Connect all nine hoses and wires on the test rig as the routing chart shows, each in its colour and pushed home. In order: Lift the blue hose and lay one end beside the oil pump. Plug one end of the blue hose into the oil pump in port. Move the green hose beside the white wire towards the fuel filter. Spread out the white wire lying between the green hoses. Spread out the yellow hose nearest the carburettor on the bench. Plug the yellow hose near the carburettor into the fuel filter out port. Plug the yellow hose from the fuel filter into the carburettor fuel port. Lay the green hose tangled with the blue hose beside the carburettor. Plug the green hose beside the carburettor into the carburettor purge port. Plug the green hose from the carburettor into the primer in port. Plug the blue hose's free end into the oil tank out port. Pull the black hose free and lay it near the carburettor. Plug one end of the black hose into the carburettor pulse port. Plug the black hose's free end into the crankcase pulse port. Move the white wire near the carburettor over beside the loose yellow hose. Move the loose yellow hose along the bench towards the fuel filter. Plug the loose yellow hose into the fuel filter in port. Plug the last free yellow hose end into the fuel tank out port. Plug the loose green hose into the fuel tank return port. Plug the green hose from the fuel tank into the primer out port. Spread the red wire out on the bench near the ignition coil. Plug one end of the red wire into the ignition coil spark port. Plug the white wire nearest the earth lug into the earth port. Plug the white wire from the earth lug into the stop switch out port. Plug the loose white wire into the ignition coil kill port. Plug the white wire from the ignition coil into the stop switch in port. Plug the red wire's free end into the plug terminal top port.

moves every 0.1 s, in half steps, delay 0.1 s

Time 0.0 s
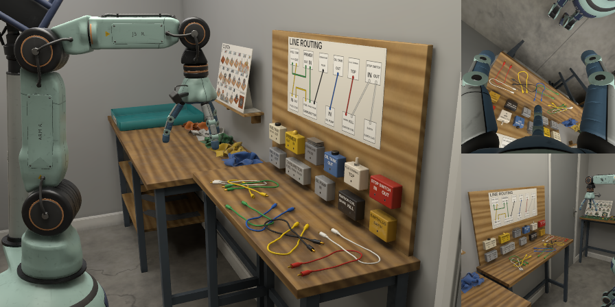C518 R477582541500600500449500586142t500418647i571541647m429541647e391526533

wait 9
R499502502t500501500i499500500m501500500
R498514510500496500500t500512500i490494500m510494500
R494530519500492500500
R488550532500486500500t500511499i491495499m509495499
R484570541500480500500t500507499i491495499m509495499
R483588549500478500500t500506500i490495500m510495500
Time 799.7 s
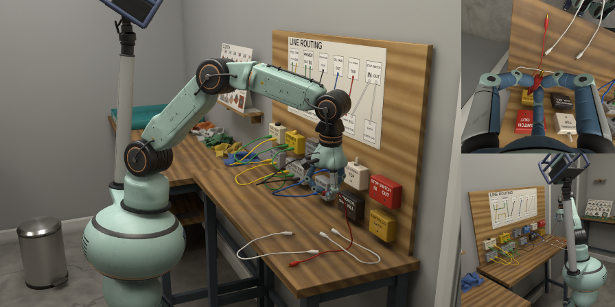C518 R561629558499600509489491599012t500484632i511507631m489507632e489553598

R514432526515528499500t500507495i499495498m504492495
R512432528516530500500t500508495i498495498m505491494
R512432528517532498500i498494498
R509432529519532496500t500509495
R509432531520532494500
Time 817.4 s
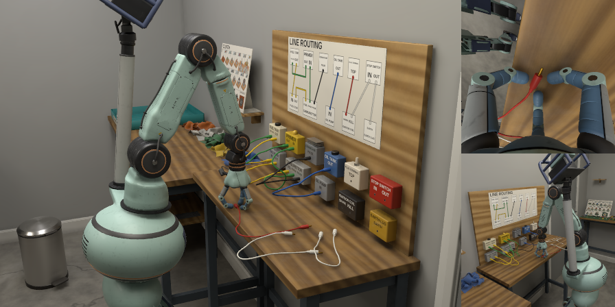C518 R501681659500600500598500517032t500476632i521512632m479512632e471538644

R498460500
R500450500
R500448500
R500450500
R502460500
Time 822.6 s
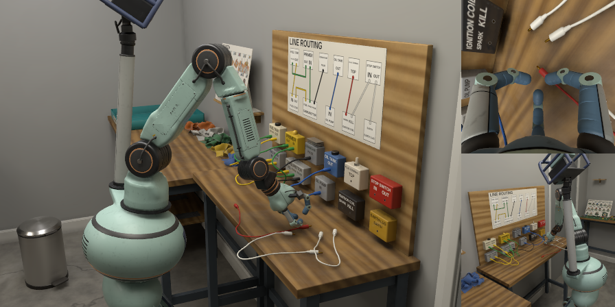C518 R553673614563576518427565479026t500479633i518510633m482511632e484544617

R508528500
R500516498
hold
R500500500
hold
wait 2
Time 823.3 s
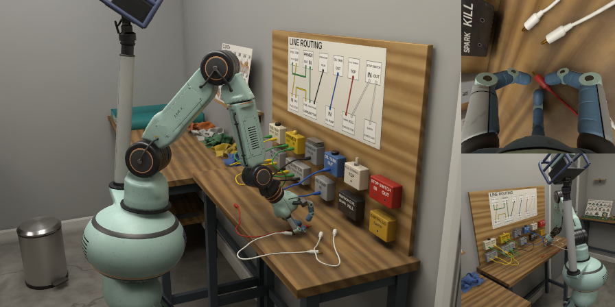C518 R555678614563576518427565479026t500479633i518510633m482511632e490549616

R500506498
R501512496
R501510496
Rt500505500i496499501m505499501
Rm509497501
Rt500505500i496500501m505500501
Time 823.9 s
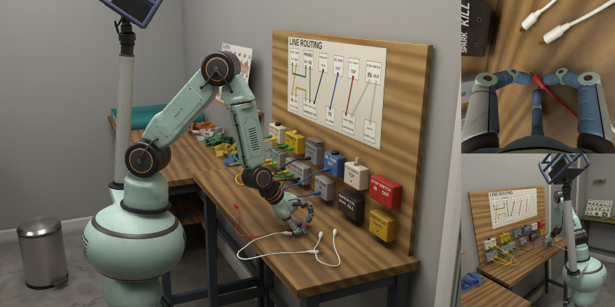C518 R555679614563576518427565479023t500480633i517508632m481508632e491549616

R502506500t500504500i495499500m506499500
Rt500504500i495499500
Rt500504500m504500500
Rt500501499i497500499m504500498
Rt500503497i493498495m508498495
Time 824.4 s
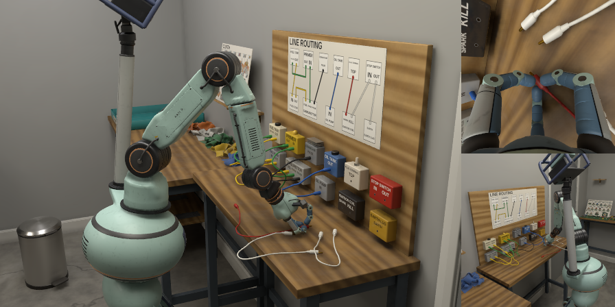C518 R555679614563576518427565479011t500487633i513505633m488505633e491550616

Rt500505495i489496492m511496491
Rt500506495i488496491m512495491
R502504500500500498500t500504497
R502502500502500492500t500502499m513496491
R500502500506500485500t500501501
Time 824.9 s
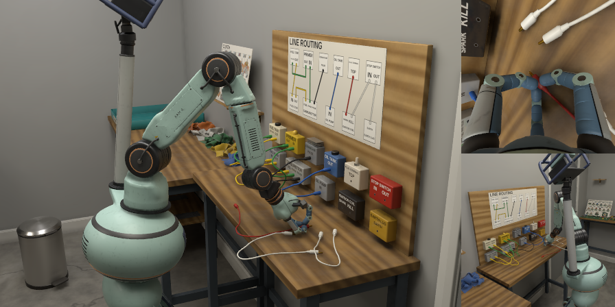C518 R555680614563575518427566479007t500491628i512504632m488503632e491550615

R500500500507500479500
R498498500507500479500
R498498500508500477500i487497491m514497491
R498496500507500479500m514498490
R500492498503500486500
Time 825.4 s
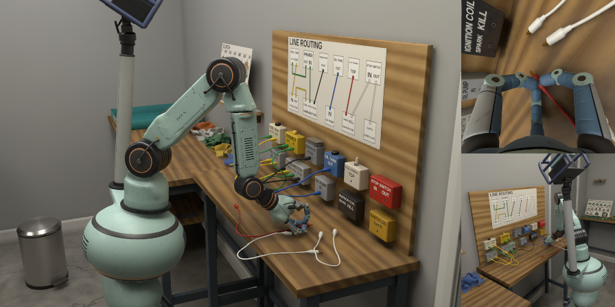C518 R555679614574564521438577482007t500491629i513504632m488503632e495554612

R502488500t500500501
R501482502500500502500i487496490
R500476502499500506500
R500476500498500508500m514498490
R500478500498500510500
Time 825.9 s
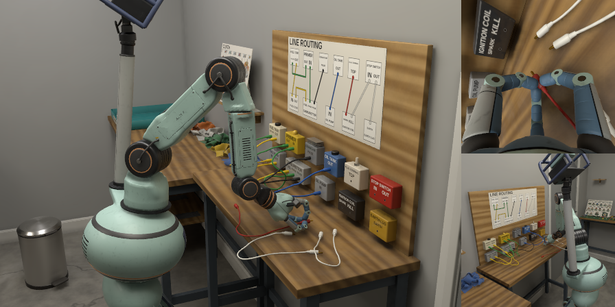C518 R555674614577559522443580484007t500491629i512504632m488503632e493552612

R502484500
R500490500t500500501
Rm515499490
R500500500i486497490
hold
